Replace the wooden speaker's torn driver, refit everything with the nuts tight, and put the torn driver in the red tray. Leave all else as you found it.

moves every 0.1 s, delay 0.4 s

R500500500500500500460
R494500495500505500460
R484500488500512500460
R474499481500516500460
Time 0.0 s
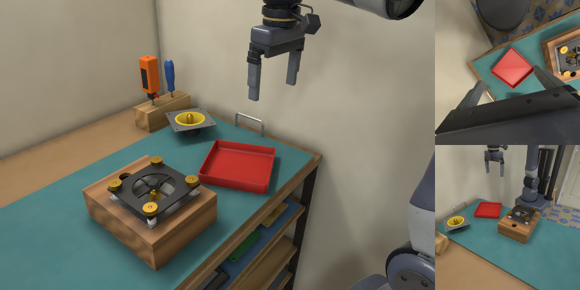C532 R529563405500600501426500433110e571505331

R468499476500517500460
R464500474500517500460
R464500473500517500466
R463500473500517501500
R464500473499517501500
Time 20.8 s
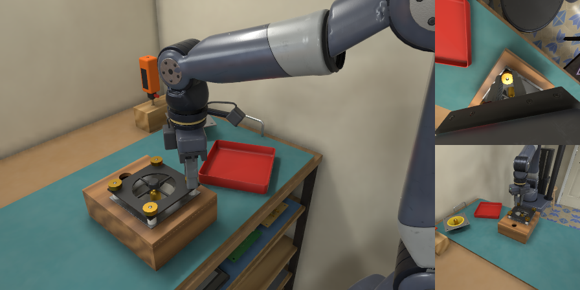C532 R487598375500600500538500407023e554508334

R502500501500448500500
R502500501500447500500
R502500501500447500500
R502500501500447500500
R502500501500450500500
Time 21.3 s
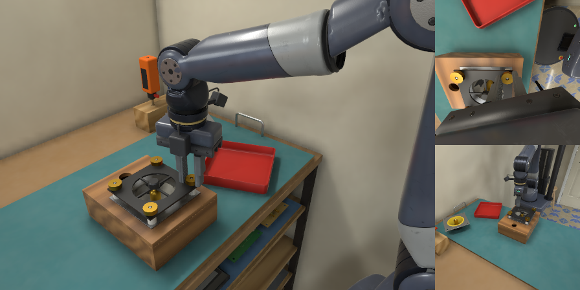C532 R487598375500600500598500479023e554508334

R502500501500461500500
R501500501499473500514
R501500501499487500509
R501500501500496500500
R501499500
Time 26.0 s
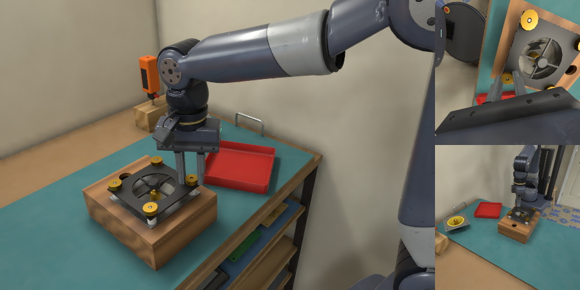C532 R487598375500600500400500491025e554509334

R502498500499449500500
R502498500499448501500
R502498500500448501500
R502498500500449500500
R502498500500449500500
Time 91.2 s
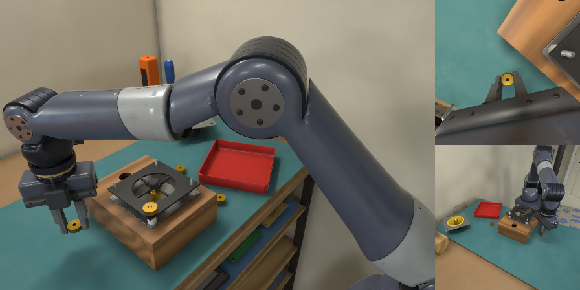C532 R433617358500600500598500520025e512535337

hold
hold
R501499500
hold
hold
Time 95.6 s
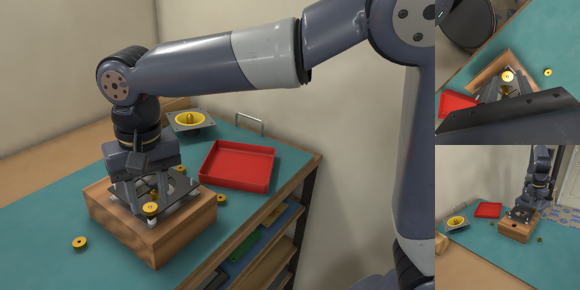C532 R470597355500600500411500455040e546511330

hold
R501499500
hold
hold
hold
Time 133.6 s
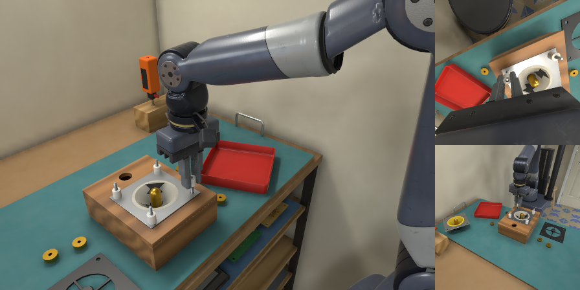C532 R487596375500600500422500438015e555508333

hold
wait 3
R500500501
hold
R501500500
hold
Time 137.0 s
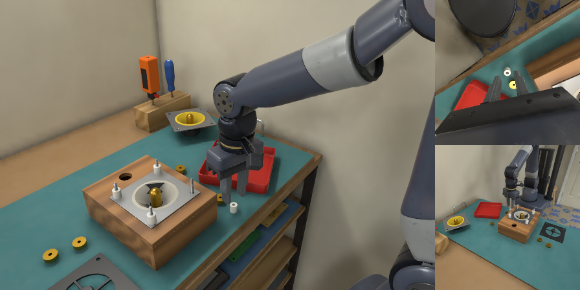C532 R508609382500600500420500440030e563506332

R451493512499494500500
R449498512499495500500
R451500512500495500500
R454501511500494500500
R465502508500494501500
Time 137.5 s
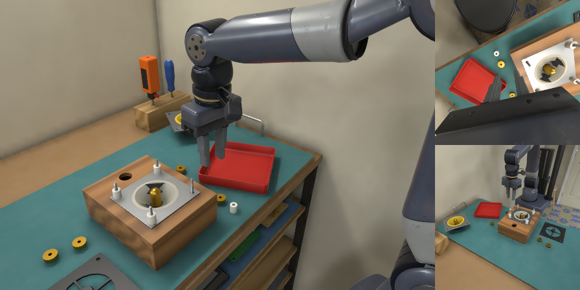C532 R492591386500600500426500433030e554509337

R478503506500495501500
R490502503
hold
hold
hold
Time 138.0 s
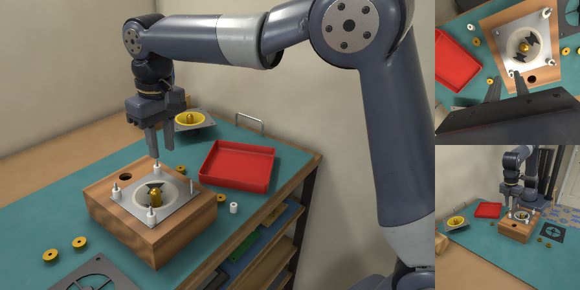C532 R469592392500600500433500425030e537518346

hold
hold
hold
R502498500
hold
hold
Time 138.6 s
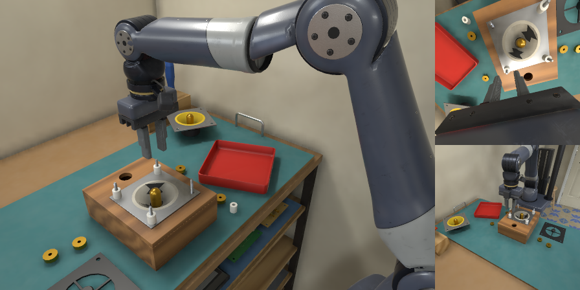C532 R467592392500600500434500425030e537519346

hold
R501509500
R502518500
R502522501
R502521501
R501517500
R501511499
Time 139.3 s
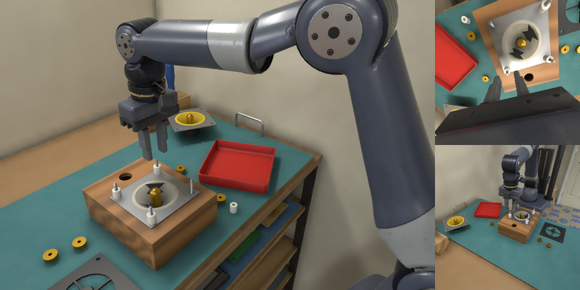C532 R468596392500600500434500425030e536519347

R501505499
R501502500
hold
R501500500500499500470
hold
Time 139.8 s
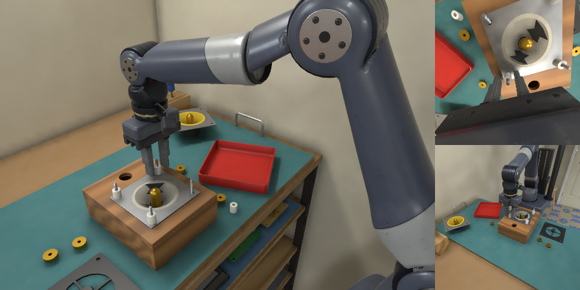C532 R468604392500600500434500425030e535520348

hold
hold
hold
hold
R501497500500502500500
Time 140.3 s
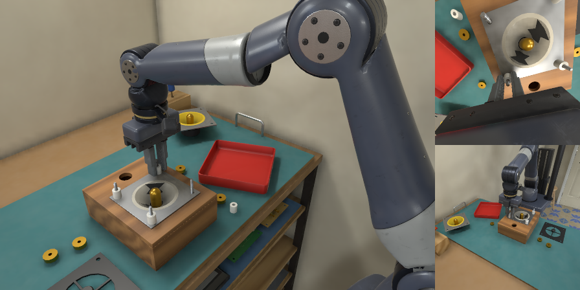C532 R468604392500600500435500424015e535520348

R501487500500508500500
R501476500501515500500
R502470500500519500500
R502471500500518500500
R501481500500511500500
hold
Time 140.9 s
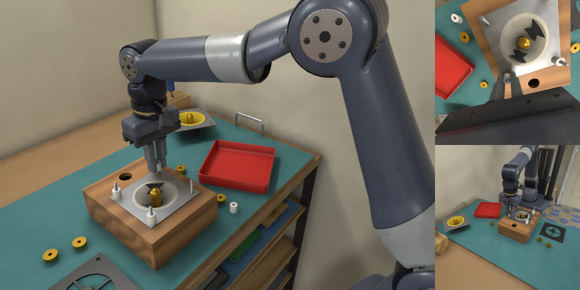C532 R468598392500600500424500435015e536519347

hold
hold
R501499514
R501499530
R501500543
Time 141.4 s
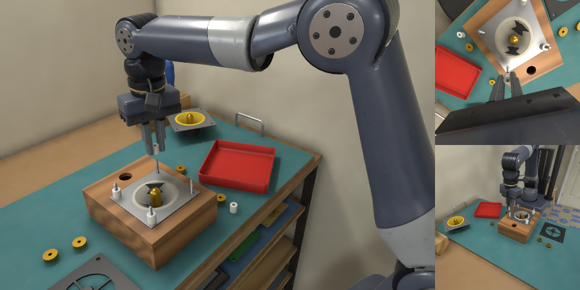C532 R468592392500600500416500446015e537518346

R501503549
R501512549
R501522544
R501535534
R501544522
R501548511
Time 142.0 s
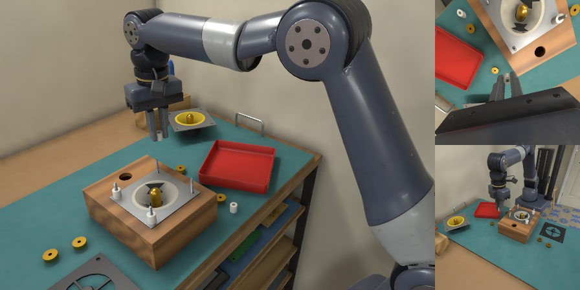C532 R468593412500600499416500446015e531528359

R501546504
R501535501
R501522500
R501510500
R501504499500500500515
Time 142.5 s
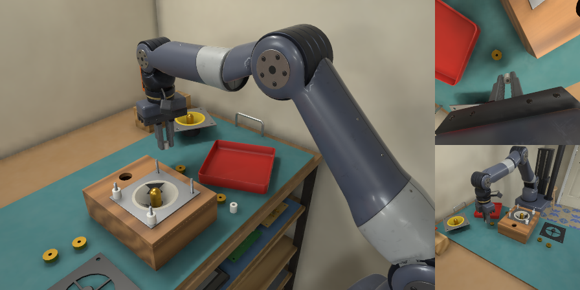C532 R468614425501600500416500446015e526538368

R501501499
hold
hold
hold
hold
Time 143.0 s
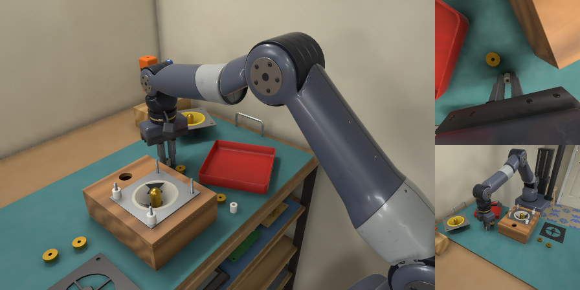C532 R468623426500600500416500446022e525540369

R501483500500498501500
R501466499500496501500
R500454497500496500500
R498450493500496500500
R496451485500495500500
R494456476500495500500
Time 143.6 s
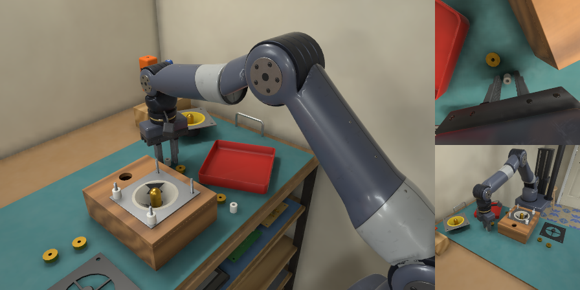C532 R468619426500600500417500444030e527537368

R490468465500495500500
R487480457500495500500
R486490451500495500500
R486496450500496500500
R485499449499496500500
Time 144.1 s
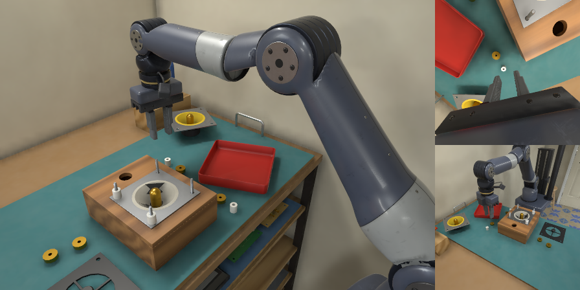C532 R465595418500600500422500437030e529530360

R485500450499495500500
R486499451500495500500
R487499454500495500500
R490501465500495500500
R494503478499496500500
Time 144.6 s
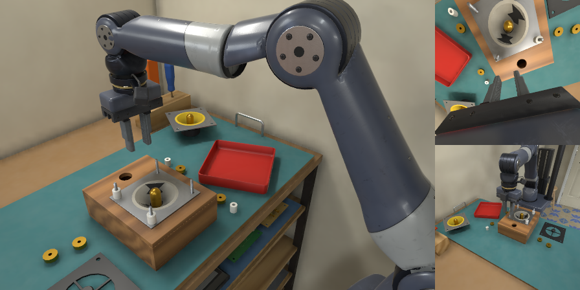C532 R456591391500600500428500430030e529523347

R498502490
hold
R502499500
hold
hold
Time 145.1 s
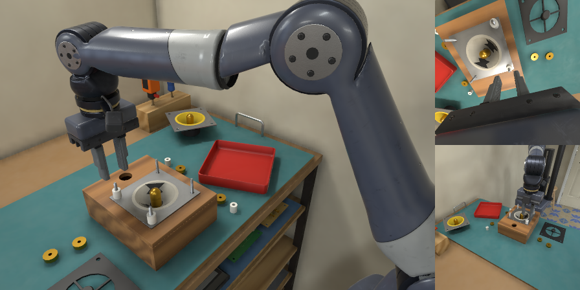C532 R450592372500600500434500425030e527522340

hold
R500508502
R499517504500501500500
R500523503500502500500
R501523501500502500500
R501518500501502501500
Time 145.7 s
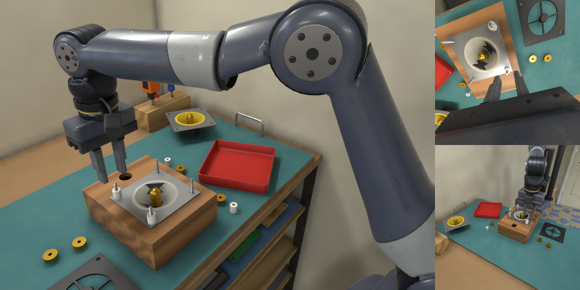C532 R450595373500600500434500425030e527522340

R501511500501502501500
R501504500
R501502500
hold
hold
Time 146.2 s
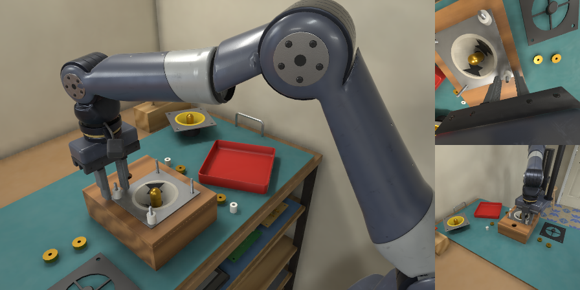C532 R450604373500600500432500427030e525524341

R501499500500500500470
hold
hold
hold
hold
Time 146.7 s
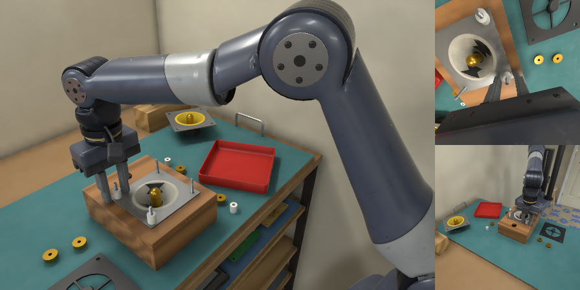C532 R450605373500600500431500427024e525524341

hold
R502497500500501500500
R502487500500507500500
R501476500500513500500
R501470500500516500500
R501472500500515500500
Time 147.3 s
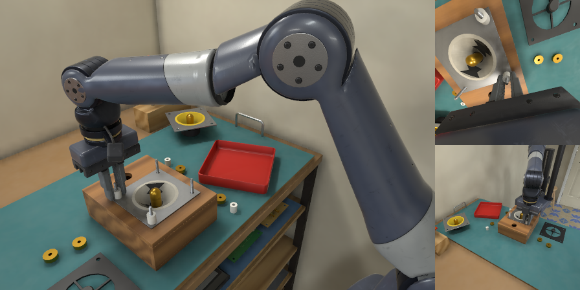C532 R450605373500600500431500428015e525524341

R501482500500509500500
R502493500
R502499500
hold
R498499500
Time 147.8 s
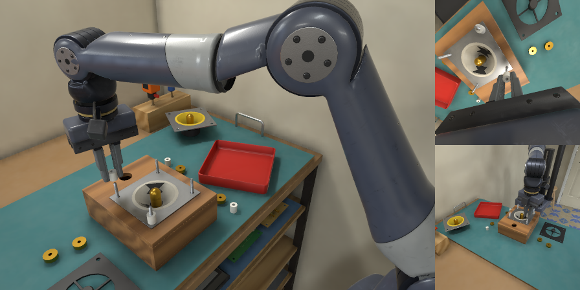C532 R450592373500600500416500446015e527523340

R486499496
R471501492
R459508488
R455516487
R462531490
R473544493
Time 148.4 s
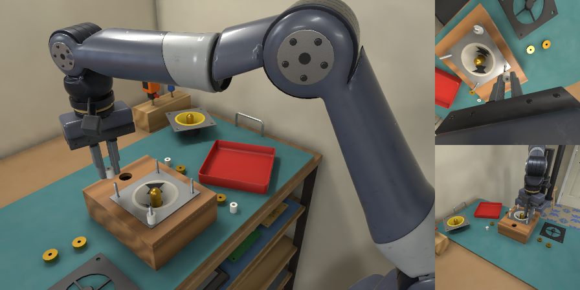C532 R443592372501600500416501446015e521527341

R486550496
R494550498
R499539499
R501525500
R502513500
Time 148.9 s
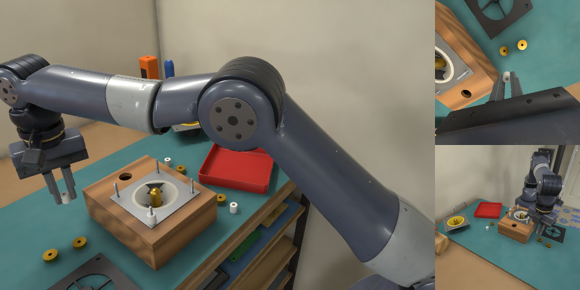C532 R426608367501600500416501446015e505544341

R502505500500500500515
R501500500
hold
hold
hold
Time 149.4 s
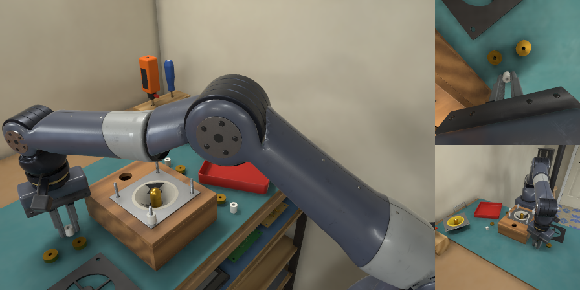C532 R425624367500600500416500446015e504547342

hold
R501483500500499501500
R502466500500497501500
R505452499500495500500
R509449498500495500500
R516450496500495500500
R526455494500495500500
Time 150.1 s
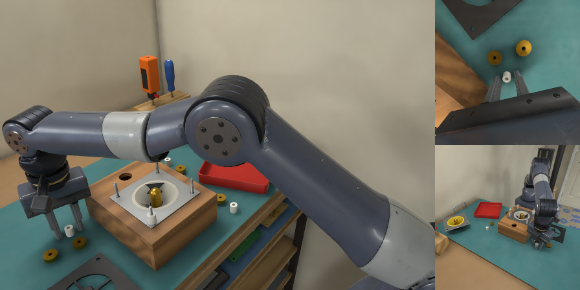C532 R424619367500600500417500445030e505545341

R538468491500496500500
R547480489500496500500
R551491488499496499500
R553496487499495499500
R552498487500495500500
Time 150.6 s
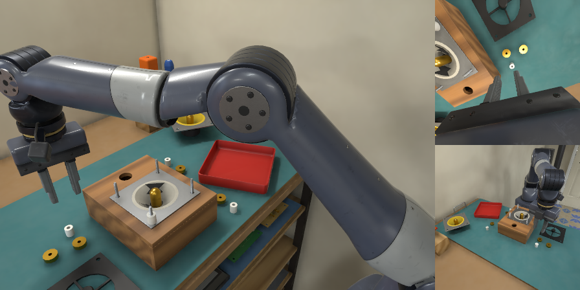C532 R433595365499600501422500437030e517530338

R548499488500496500500
R536502492500496499500
R524503495500496499500
R513502497500497500500
hold
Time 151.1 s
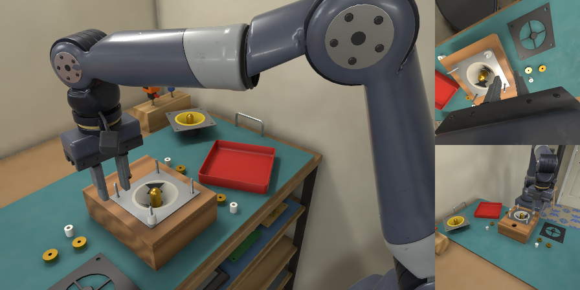C532 R460591358499600500428500431030e541513331

hold
hold
hold
R503508500500499500500
R505517500
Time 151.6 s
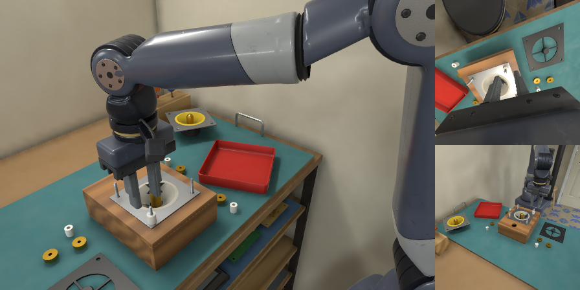C532 R469592355500600500431500427030e546510330

R504522501500498500500
R502522501500498500500
R502518500500498500500
R501511500500498500500
R501505500
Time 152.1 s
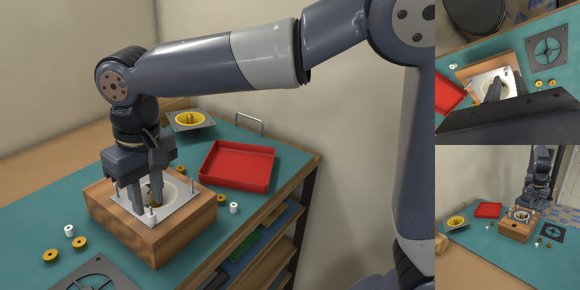C532 R470598355500600500433500426030e545511330

R501502500
hold
hold
R501499500500500500470
hold
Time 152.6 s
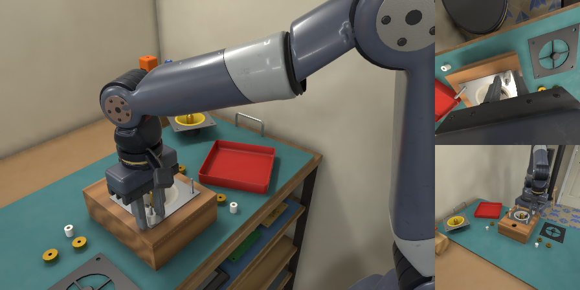C532 R470604355500600500435500424030e543512331

hold
hold
hold
hold
R501498501500501500500
R501488501500508500500
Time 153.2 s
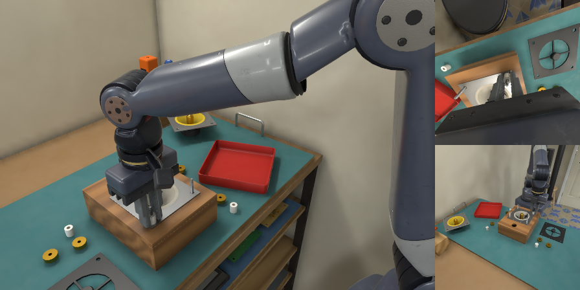C532 R470604355500600500435500424015e543512331

R501477500500515500500
R501470500500518500500
R501471500500518500500
R501482500500512500500
R501493500
hold
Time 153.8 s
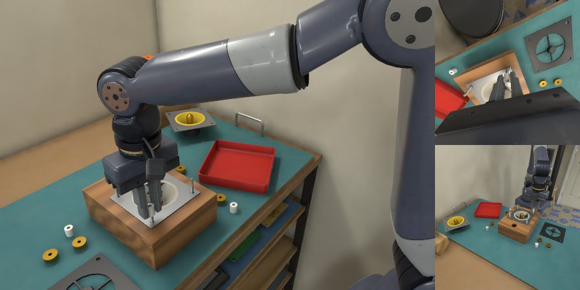C532 R470596355500600500422500437015e546511330

hold
R503500516
R505500533
R506500545
R507500552
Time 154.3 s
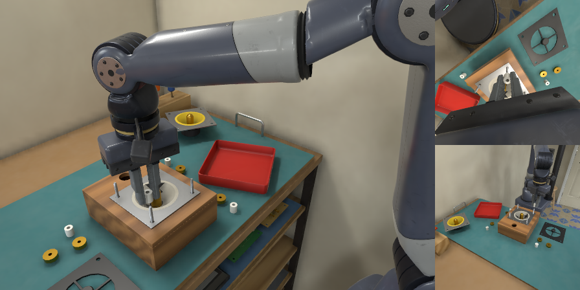C532 R470592355500600500416500446015e547510329

R507499555
R507499557
R507500557
R508500557
R508500556
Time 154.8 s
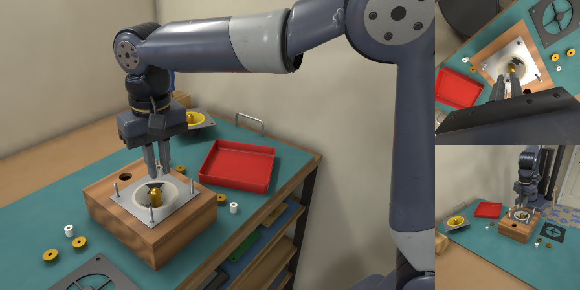C532 R473592379500600500416500446015e544513338

R508501556500500501500
R507508554
R506517550
R505532540
R504544528
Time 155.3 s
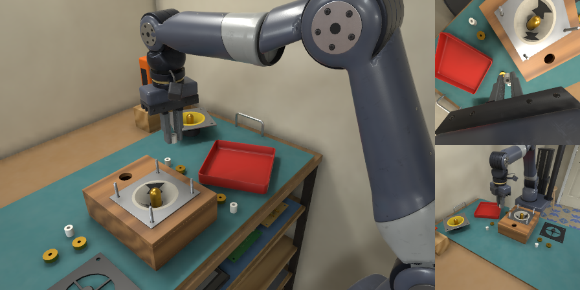C532 R477592410500600499416500446015e539521354

R503551515
R502550506
R501539501
R501525500
R501512499
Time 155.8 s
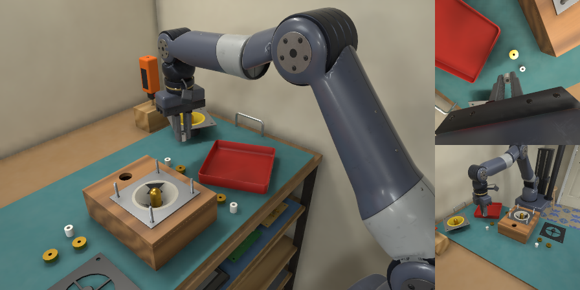C532 R479611429500600499416500446015e534532368

R501505499500500500515
hold
R500500499
hold
hold
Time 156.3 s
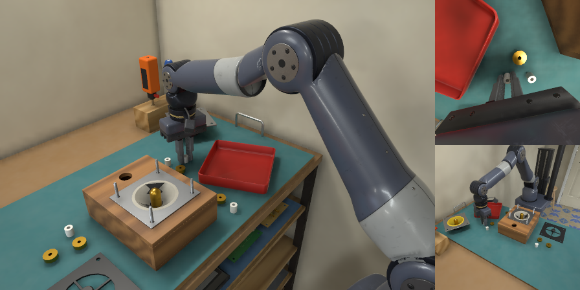C532 R479623429500600500416500446020e532535370

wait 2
R501483500500504500504
R501465499500507500500
R501452497501508500497
R500450493500508500500
R498449486500508500500
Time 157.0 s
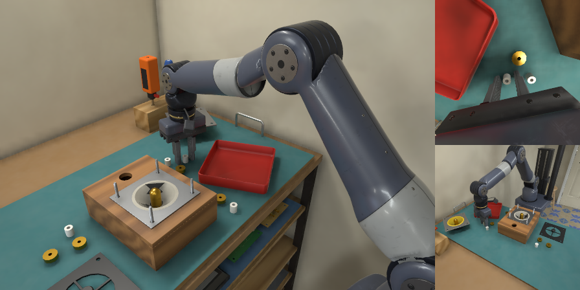C532 R479623429500600499416500446030e532535370

R497453477500508500500
R495465465500508500500
R493477455500508500500
R492489450500508500500
R492496447499509500500
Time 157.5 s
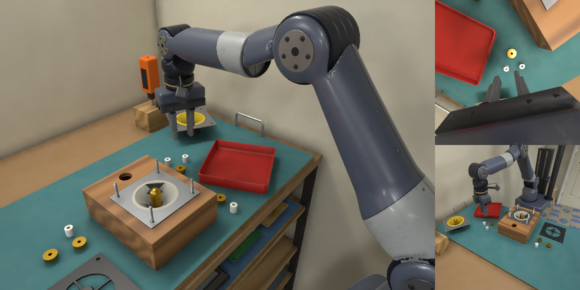C532 R478598425500600500408500460031e536527362

R492499447499509500500
R491499448500508500500
R492499448500508500500
R493499451500508500500
R495499462499508500500
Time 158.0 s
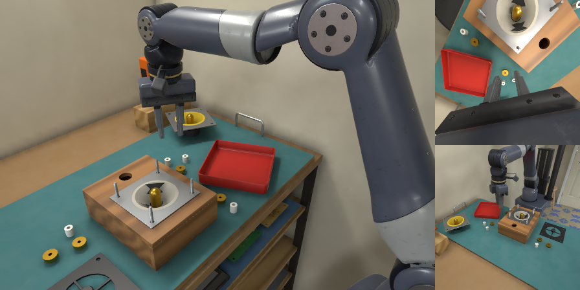C532 R473589400500600500403500475031e540517347

R496500476499507500500
R498500488499505500500
hold
hold
hold
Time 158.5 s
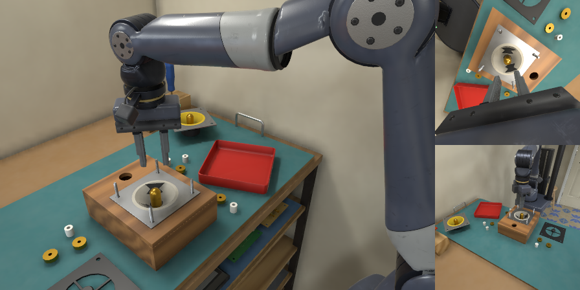C532 R469589376500600500401500490031e542513337

R501499500
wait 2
R502507500
R502516501
R502524501
R501526500
R501525500
